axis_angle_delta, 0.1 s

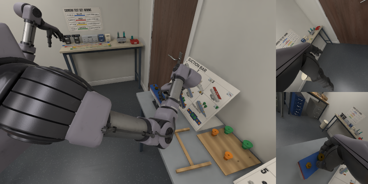R 550 -364 105, 1 0 -100, 35 94 0, 25, tips 15 26 124, 22 66 126, 5 67 125, -11 40 66, -27 38 59. L 593 425 346, 0 0 -100, -100 0 0, 96, tips 15 12 123, 26 -105 124, 5 -106 125, -16 -106 122, -40 -102 103. Base. Camera -51 -409 623, 74 27 -62, 35 -94 1

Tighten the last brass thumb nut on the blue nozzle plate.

right position: -0.1 0.0 0.0; rotation: 0.09 0.13 0.99 3.3; gripper: 1.8; thumb: 0.0 0.4 0.0; index: -0.1 -0.3 0.0; middle: 0.0 -0.4 0.0; ring: 0.0 0.0 0.0; little: 0.0 0.0 -0.1
left position: 0.0 0.0 0.0; rotation: -0.89 0.34 0.30 0.1
base: 0.0 0.0 0.0
